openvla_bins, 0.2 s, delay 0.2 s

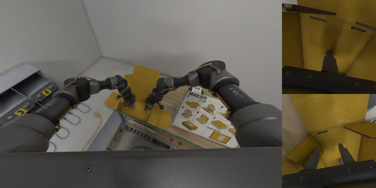R 51 103 784, -25 47 85, -40 75 -53, 55. L -70 109 817, 23 64 73, 40 -75 53, 0. Base. Head -1 54. Camera 754, 0 -58 -81

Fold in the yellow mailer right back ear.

128 128 128 128 128 128 127 128 128 128 128 128 128 0 128 128 128 128 128
